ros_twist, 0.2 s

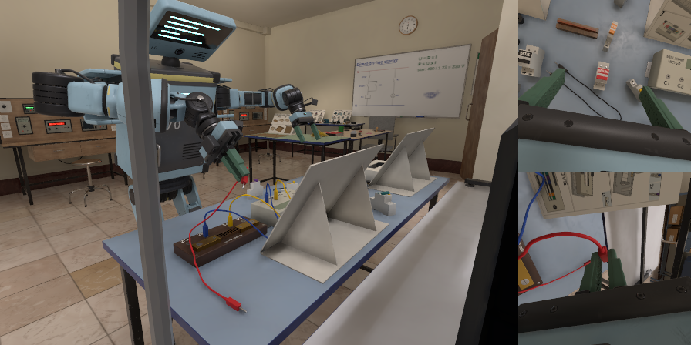R 625 -159 231, 70 6 -71, 70 11 71, 11. L 415 447 244, 50 0 -87, 0 -100 0, 110. Base. Camera 1098 -587 390, -68 70 -24, 72 69 -1

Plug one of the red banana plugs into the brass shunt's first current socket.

right_twist: {linear: {x: -0.127, y: 0.119, z: -0.005}, angular: {x: 1.03, y: 0.00, z: -1.09}}
right_gripper: {position: 0.000}
left_twist: {linear: {x: 0.000, y: 0.000, z: 0.000}, angular: {x: 0.00, y: 0.00, z: 0.00}}
left_gripper: {position: 0.110}
cmd_vel: {linear: {x: 0.000, y: 0.000}, angular: {z: 0.00}}
